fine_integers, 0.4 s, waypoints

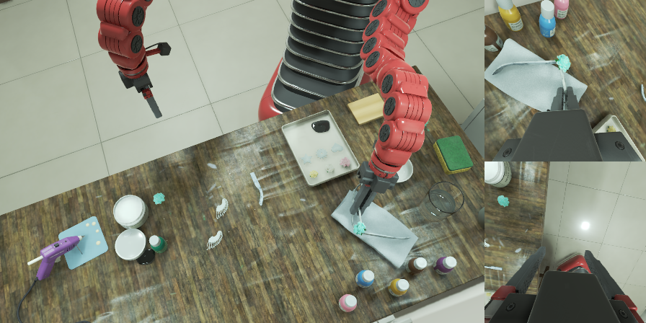R 692 -276 147, 0 0 -100, -64 -77 0, 80. L 729 317 39, 51 -9 -85, 27 -93 26, 7. Camera 1111 253 1021, -36 -24 -90, -42 91 -7
69175,-27580,14663,-29489,10736,40,8000,72875,31699,3850,28162,4921,7538,692

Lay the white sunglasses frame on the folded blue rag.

69174,-27624,14648,-29485,10729,43,8000,72801,31629,3712,28170,4833,7523,2692
